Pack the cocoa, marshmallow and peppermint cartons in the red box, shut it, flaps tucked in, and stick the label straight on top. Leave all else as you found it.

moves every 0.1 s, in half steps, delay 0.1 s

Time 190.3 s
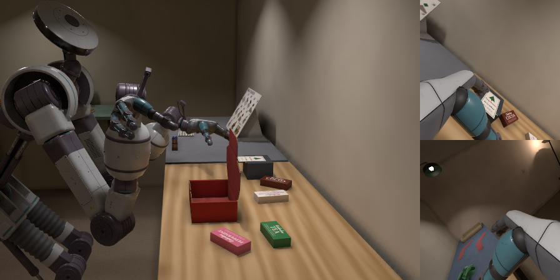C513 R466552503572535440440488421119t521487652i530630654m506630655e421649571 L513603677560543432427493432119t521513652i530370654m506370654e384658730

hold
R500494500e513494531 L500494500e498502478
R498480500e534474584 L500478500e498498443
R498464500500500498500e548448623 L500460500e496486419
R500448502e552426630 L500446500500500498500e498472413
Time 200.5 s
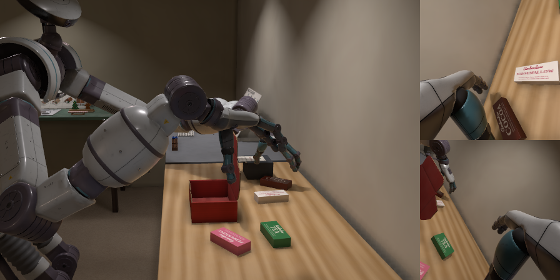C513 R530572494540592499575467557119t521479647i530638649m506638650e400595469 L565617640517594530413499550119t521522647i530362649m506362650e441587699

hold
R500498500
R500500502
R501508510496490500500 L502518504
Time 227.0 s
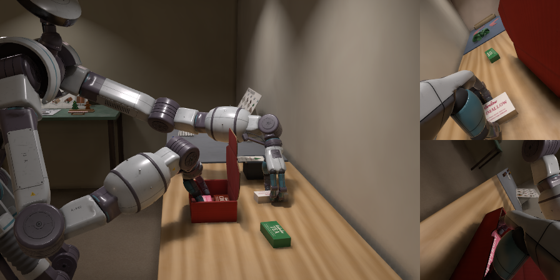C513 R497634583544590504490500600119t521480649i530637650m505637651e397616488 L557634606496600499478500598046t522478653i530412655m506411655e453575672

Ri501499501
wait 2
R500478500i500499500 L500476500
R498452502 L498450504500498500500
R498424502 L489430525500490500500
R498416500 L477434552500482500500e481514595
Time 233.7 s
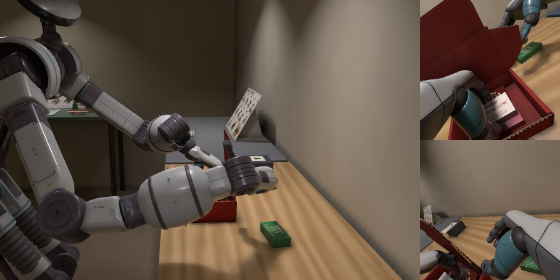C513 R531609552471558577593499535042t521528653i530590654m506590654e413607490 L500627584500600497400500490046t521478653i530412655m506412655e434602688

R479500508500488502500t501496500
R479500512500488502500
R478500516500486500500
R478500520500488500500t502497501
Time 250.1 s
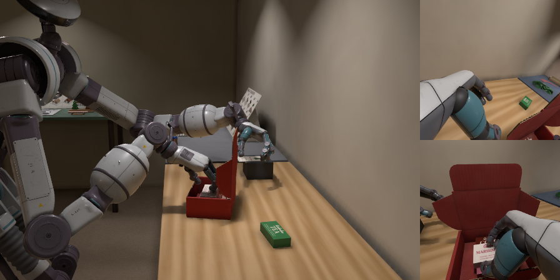C513 R497620595529585544585498448044t521525653i530590654m506590654e390631510 L541605633477557422404500529059t522482653i530402655m506403655e424595720

L494522441t500495500i500506500m500505500
Rm498508502 L487518450500502500500t500496500m500504500
L478512474500504500500t500496500
L477506492500506500500t500499500i500503500m500501500
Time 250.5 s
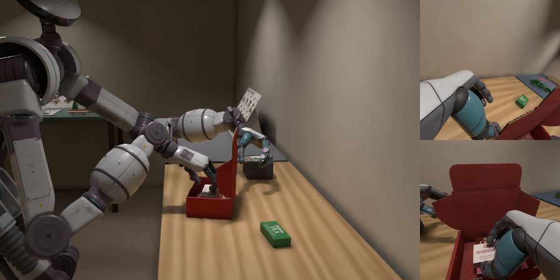C513 R497620595529585544585498448044t521525653i530590654m506590654e390631510 L539608623475557422405500530047t522477653i530409655m506409654e424598716

L480504500500508500500t500494499i500506499m500503499
Rm498508503 L486500499500508500500t500499500i500500499m500501500
L486502499500510502500
L486502499500510502500i500497500
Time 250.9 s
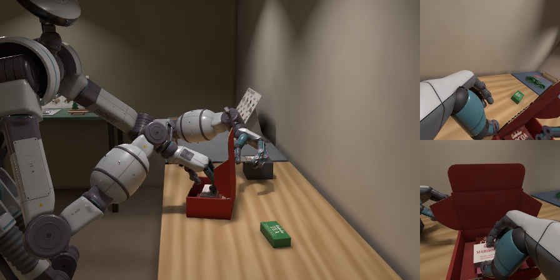C513 R497620595529585544585498448045t521525653i530590654m506590654e390631510 L535609622472557423406501535040t521472653i530412654m506411654e423599717

L484500498500512500500t500503500m500499500
L482500496500512500500
L482502494500512500500
Rm499508504 L481502490500514502500t500505501
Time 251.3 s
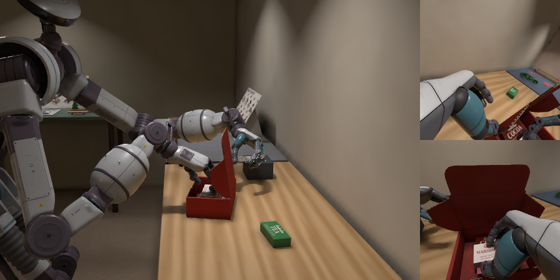C513 R497620595529585544585498448045t521525653i530590654m505590654e390631510 L531609622465557425409500542041t521471653i530410654m506410654e423599716

L481502486500514502500t501506501
L480500482500514500500
Rm499509503 L476502478500512500500t503507501e504498498
L476502474500510500500
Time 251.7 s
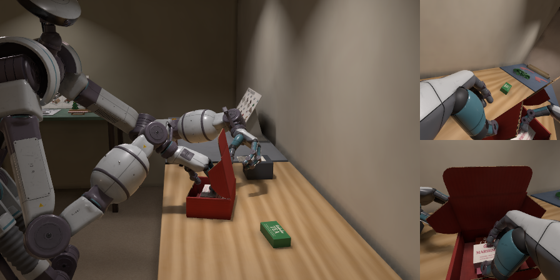C513 R497620595529585544585498448044t521525653i530590654m506590655e391631510 L527609620459557429414501551042t519472653i530410654m506410654e424599715

L477502470t504506501
L479502464500502502500
L484502462
L494500477500500500500
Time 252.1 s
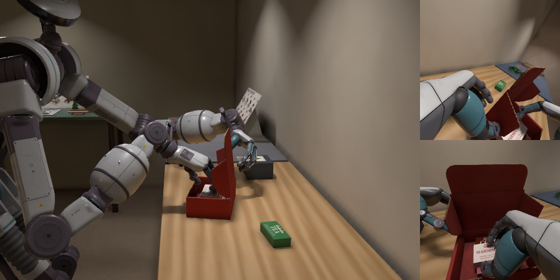C513 R497620595529585544585498448045t521525653i530590654m506590655e391631510 L522608615456557431416500554047t521477654i530410654m506410654e424599715

L506496505497500494500t502500500
R498504498 L515490530495498489500t502499500
R490484495m498509503 L520480540491498485500t502498500
R478458482 L521468534490498481500t501497500
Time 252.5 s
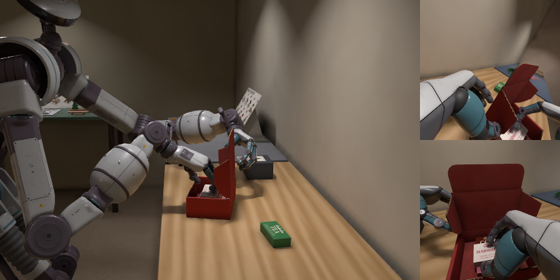C513 R497620595529585544585498448045t521525653i530590654m506591655e391631510 L523607615458557430416504554048t522478654i530410654m506410654e423600714

R463432464502498502500m500501500e507482469 L516462524490498479500t501497500
R454430439498492502500m501494498 L512460517490498477500t500497500
R454444411496486502500m501492497 L513458515490498477500
R458464395496480504500m501494498 L513464513490500481500t499499499
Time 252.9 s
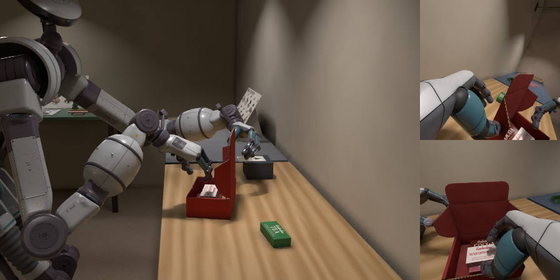C513 R489607586527585545587499450047t521525653i530590654m505595656e391628504 L527599621469558425417522551045t523475654i530410654m506410654e421601716

R465470390496478504500 L511468511492500483500
R476472393496476504500 L509480509493500489500t499500500
R498474395500470502500e441416388 L504490504
R522478402502464502500e453416401
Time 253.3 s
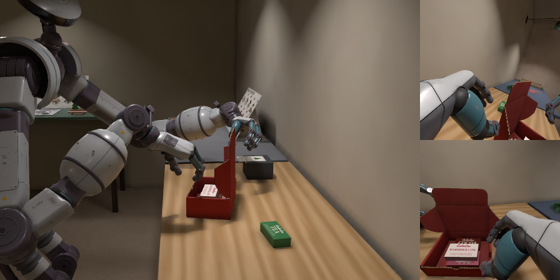C513 R483601565518587546593499464045t521525653i530590654m506591655e380616482 L529593623475557422420533550044t522474653i530410654m506410654e421602715

R545484412506462501500e473426425 L500502500500500500500
R560488425508462499500
R566492438510462497500
R565492454515464493500
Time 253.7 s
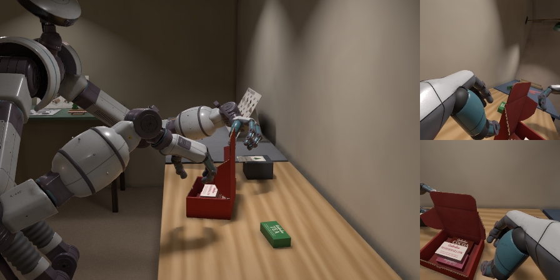C513 R491598549505585552600500490045t521525653i530590654m506591655e374601466 L529593623475557422420533550044t522474653i530410654m506410654e420603715

R560494478519470488500
R556496502524476482500
R553496515524480480500
R554496521526480480500
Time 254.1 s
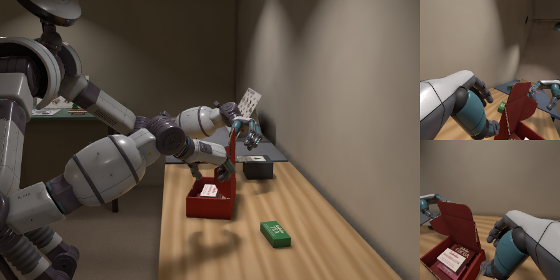C513 R501597546500579561599493509045t521525653i530590654m506591655e379600465 L529593623475557422420533550044t522474653i530410654m506410654e421603715

R554494521526480482500
R552496521526480484500
R550496519524480482500
R545498516522482484500
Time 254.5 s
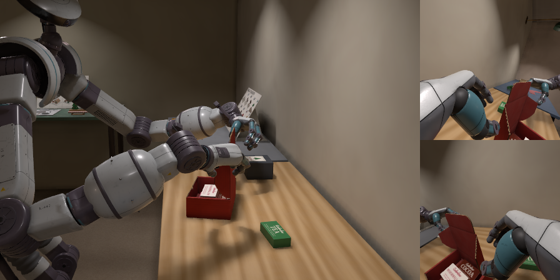C513 R513594551498566575595477522045t521525653i530590654m506591655e387607474 L529593623475557422420533550044t522474653i530410654m506410654e421603715

R537498514517486488500
R525496511513490491500
L500500500
hold
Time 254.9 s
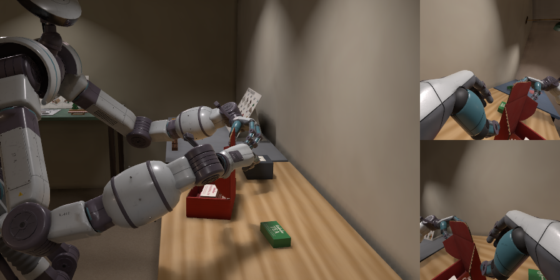C513 R520593554496557582590466528045t521525653i530590654m506591655e395613484 L529593623475557422420533550044t522474653i530410654m506410654e421603715

hold
hold
hold
hold
R502502500
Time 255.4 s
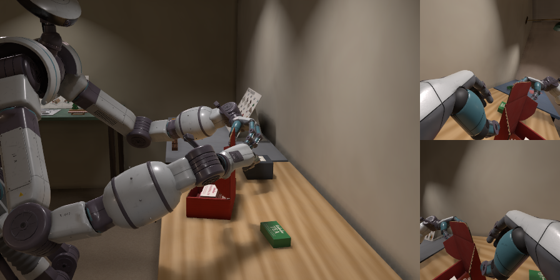C513 R520593554496557582590466528045t521525653i530590654m506591655e395613484 L529593623475557422420533550044t522474653i530410654m506410654e421603715

L498500500
hold
hold
hold
R490498517500500498500 L483498488500500498500
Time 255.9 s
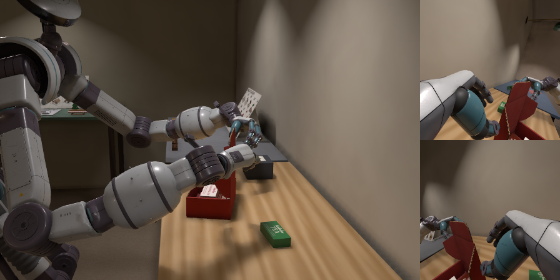C513 R520594554496557582590466528045t521525653i530590654m506591655e395613484 L529593623475557422420533550044t522474653i530410654m506410654e420603715

R479498532498502496500 L468498477500500496500
R474500542 L461498468500500496500e479514512
R478500540 L467498467500498496500
R482502536501500494500 L473504467501500494500
